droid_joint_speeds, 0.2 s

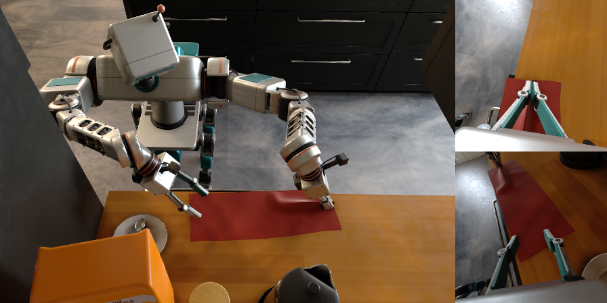R joints 160 -10 -88 44 -79 77 -44, 769 227 938, 14 64 -75, 98 -21 0, 64. L joints 163 45 -91 57 134 -157 -21, 760 609 932, -1 46 -89, 100 2 0, 2. Torso joints 16. Camera 1275 317 1791, -63 -1 -77, -1 100 0

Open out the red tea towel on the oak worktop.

[-0.02, 0.08, -0.01, 0.20, -0.03, -0.09, 0.14, 0.56, 0.00, 0.00, 0.00, 0.00, 0.00, 0.00, 0.00, 0.96, 0.000]
